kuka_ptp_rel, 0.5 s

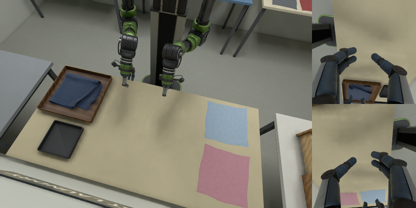R joints -21 -5 122 -16 -79 -158, 460 -110 239, 0 0 -100, -100 6 0, 34, tips 0 -27 146, 12 25 147, -12 25 147. L joints -20 -5 121 -14 -79 -159, 462 109 238, 0 -1 -100, 100 4 0, 34, tips 0 26 145, 12 -26 147, -12 -25 147. Torso joints 779. Base. Camera 966 156 1016, -46 -9 -88, -25 97 3

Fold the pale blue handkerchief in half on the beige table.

R: PTP_REL {A1 0.02, A2 0.07, A3 -0.10, A4 0.01, A5 0.01, A6 -0.01}
R: GRIP(34.2)
L: PTP_REL {A1 0.05, A2 0.06, A3 -0.10, A4 0.04, A5 0.02, A6 -0.03}
L: GRIP(34.1)
SET_base({forward -2.0, left 157.0, turn_left 0.00})
